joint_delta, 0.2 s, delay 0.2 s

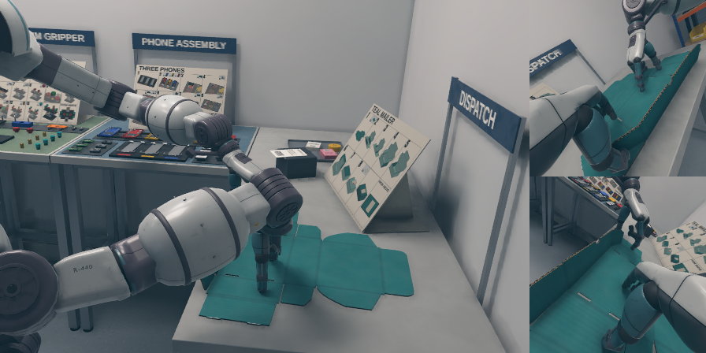R joints 60 23 -39 82 68 -80 -49, 742 -61 869, 0 -3 -100, 15 99 -3, 71, tips 22 0 154, 18 129 152, 9 54 89. L joints 56 54 -52 107 54 -39 6, 714 186 898, 22 -14 -97, -75 61 -26, 44, tips 20 -14 150, 21 -102 152, 8 -54 93. Torso joints 515. Base. Camera 706 -994 1447, 2 93 -36, 100 -1 4

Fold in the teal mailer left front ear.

R507496483487483490502484t499502500i503485504m500500494 L579472455417745461241496t501496499i500500500m500500500 T499 B500500500
